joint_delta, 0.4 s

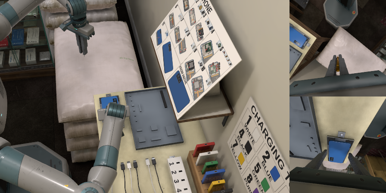R joints 75 38 -82 111 -90 59 -21, 559 -18 35, 1 58 -82, -100 1 0, 90. L joints 85 58 -69 127 98 -104 -65, 471 292 143, 0 0 -100, -71 71 -1, 10. Torso joints 631. Base. Camera 474 -846 1219, 17 59 -79, 98 -21 5

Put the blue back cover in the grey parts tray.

R499498497499495502502478 L500500500500500500500490 B500500500
